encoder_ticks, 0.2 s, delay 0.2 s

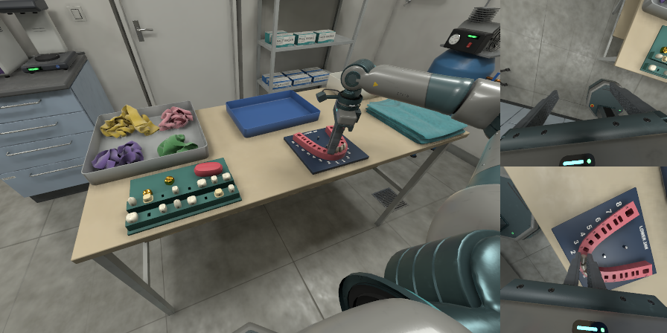R joints 105 81 -105 102 -88 89 -29, 498 -566 58, 0 0 -100, 76 -65 0, 15. L joints 116 71 -84 116 112 -113 69, 440 421 264, 0 0 -100, 33 -94 0, 128. Torso joints 630. Base. Head -28 44. Camera 126 -38 519, 64 -33 -69, -46 -89 0
3238,2966,854,3209,1050,3059,1722,15,3367,2861,1091,3372,3326,761,2837,128,630,0,0,2048,1734,2546

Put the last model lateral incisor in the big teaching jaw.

3238,2966,855,3210,1049,3059,1723,30,3367,2861,1091,3372,3326,761,2837,128,630,0,0,2048,1735,2545
